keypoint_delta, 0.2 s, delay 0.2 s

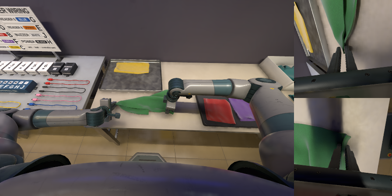R 141 646 336, 0 100 3, -22 3 -97, 14. L -229 635 384, 3 71 70, -3 71 -71, 13. Base. Camera 661, 0 82 57, 100 0 0

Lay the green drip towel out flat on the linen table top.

R502505510500500492502499503 L500498502500493507499509491 B500500500
